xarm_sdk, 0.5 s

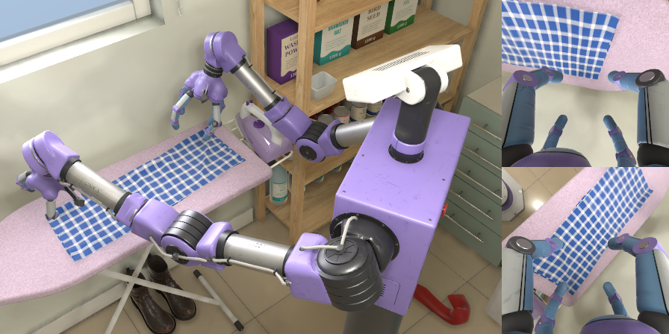R 702 -243 196, 26 32 -91, 90 -42 11, 119, tips 0 -70 179, 69 0 179, 0 69 179, -69 0 179. L 892 177 197, 40 -25 -88, -40 82 -41, 119, tips 0 69 179, 69 0 179, 0 -70 179, -70 0 179. Camera -71 834 1255, 34 -64 -69, -89 -45 -2
right.set_servo_cartesian([701.5, -242.6, 195.8, 173.2, -23.2, 68.0])
right.set_gripper_position(519)
right.move_thumb(0.0, -69.5, 179.1)
right.move_index(69.3, -0.2, 179.3)
right.move_middle(-0.1, 69.4, 178.8)
right.move_ring(-69.4, -0.1, 178.8)
left.set_servo_cartesian([891.9, 177.0, 196.5, -155.1, 13.0, -148.1])
left.set_gripper_position(519)
left.move_thumb(0.0, 69.3, 178.8)
left.move_index(68.9, 0.2, 179.2)
left.move_middle(0.3, -69.6, 179.2)
left.move_ring(-70.2, -0.2, 178.8)

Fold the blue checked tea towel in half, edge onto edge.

finish()
